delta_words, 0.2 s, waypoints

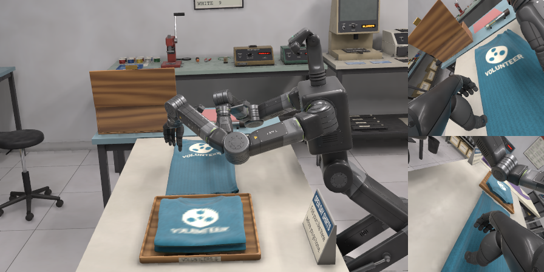R 75 711 2075, 0 100 0, 0 0 -100, 60, tips 15 9 124, 21 84 125, 4 84 125, -13 85 122, -27 87 109. L -135 670 2019, 0 100 -1, 23 -1 -97, 59, tips 15 -10 124, 21 -84 125, 4 -84 125, -13 -85 121, -28 -87 109. Base. Camera 783, -1 30 95, 100 4 0

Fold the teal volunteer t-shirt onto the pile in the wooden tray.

R down 10 near 1 open 1t500501500i500499500m500500500r500499500l500500500 L left 10 down 17 away 27 cw 7 open 1t500500500i500501500m500500500r500500500l500500500 B500500500
